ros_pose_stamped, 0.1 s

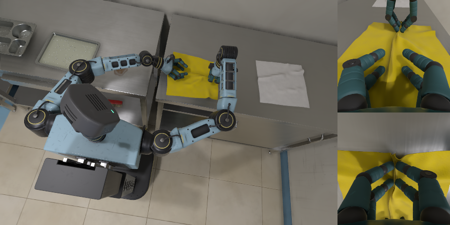R 508 -461 916, 0 0 -100, -100 2 0, 0, tips 19 -6 131, 19 10 130, -19 9 131, -19 -7 131. L 511 -293 928, 10 -92 -38, -99 -11 0, 29, tips 19 23 131, 19 -23 131, -19 -25 131, -19 23 131. Camera -83 -220 1822, 36 -3 -93, 16 -98 9
right_pose: {position: {x: 0.5080, y: -0.4608, z: 0.9156}, orientation: {x: -0.699, y: 0.715, z: 0.000, w: 0.001}}
right_gripper: {position: 0.0000}
right_thumb: {thumb_x: 0.0186, thumb_y: -0.0057, thumb_z: 0.1306}
right_index: {index_x: 0.0186, index_y: 0.0102, index_z: 0.1302}
right_middle: {middle_x: -0.0186, middle_y: 0.0093, middle_z: 0.1309}
right_ring: {ring_x: -0.0186, ring_y: -0.0069, ring_z: 0.1310}
left_pose: {position: {x: 0.5109, y: -0.2930, z: 0.9278}, orientation: {x: 0.620, y: -0.553, z: 0.415, w: 0.371}}
left_gripper: {position: 0.0291}
left_thumb: {thumb_x: 0.0186, thumb_y: 0.0227, thumb_z: 0.1313}
left_index: {index_x: 0.0186, index_y: -0.0226, index_z: 0.1310}
left_middle: {middle_x: -0.0186, middle_y: -0.0245, middle_z: 0.1312}
left_ring: {ring_x: -0.0186, ring_y: 0.0234, ring_z: 0.1313}

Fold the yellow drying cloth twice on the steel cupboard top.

right_pose: {position: {x: 0.5083, y: -0.4614, z: 0.9125}, orientation: {x: -0.699, y: 0.715, z: 0.000, w: 0.000}}
right_thumb: {thumb_x: 0.0187, thumb_y: 0.0129, thumb_z: 0.1199}
right_index: {index_x: 0.0186, index_y: -0.0170, index_z: 0.1145}
right_middle: {middle_x: -0.0186, middle_y: -0.0204, middle_z: 0.1123}
right_ring: {ring_x: -0.0186, ring_y: 0.0221, ring_z: 0.1124}
left_pose: {position: {x: 0.5107, y: -0.2934, z: 0.9254}, orientation: {x: 0.619, y: -0.552, z: 0.415, w: 0.373}}
left_gripper: {position: 0.0295}
left_thumb: {thumb_x: 0.0186, thumb_y: 0.0229, thumb_z: 0.1313}
left_index: {index_x: 0.0186, index_y: -0.0229, index_z: 0.1311}
left_middle: {middle_x: -0.0186, middle_y: -0.0234, middle_z: 0.1310}
left_ring: {ring_x: -0.0186, ring_y: 0.0240, ring_z: 0.1314}
